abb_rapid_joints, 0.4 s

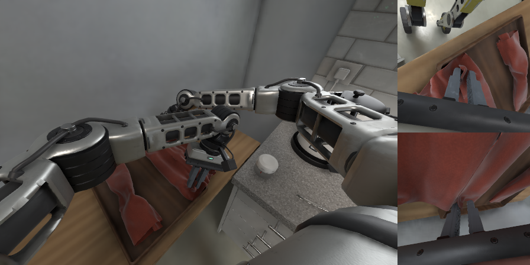R joints 74 31 -91 81 -71 48 -23, 505 -14 36, 4 66 -75, -86 40 31, 14. L joints 78 -24 -100 59 -87 110 -109, 308 -93 35, -22 49 -84, 30 86 42, 14. Torso joints 482. Base. Head -22 45. Camera 115 -30 448, 66 -27 -71, -37 -93 0
T_ROB_R: MoveAbsJ [74.2,30.9,-91.0,80.6,-70.6,48.0,-22.6], vmax, fine, tool0;
T_ROB_R: g_MoveTo 14.3;
T_ROB_L: MoveAbsJ [77.6,-23.6,-100.3,59.4,-86.7,110.4,-109.1], vmax, fine, tool0;
T_ROB_L: g_MoveTo 13.5;
Set_torso [482.1];
Set_base [0.0,0.0,0.0];
Set_head [-22.0,45.0];

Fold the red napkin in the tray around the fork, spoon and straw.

T_ROB_R: MoveAbsJ [74.2,31.0,-91.0,80.5,-70.6,48.1,-22.8], vmax, fine, tool0;
T_ROB_R: g_MoveTo 14.4;
T_ROB_L: MoveAbsJ [74.3,-23.6,-96.0,58.6,-92.2,113.7,-109.5], vmax, fine, tool0;
Set_torso [483.2];
Set_base [0.1,0.0,0.0];
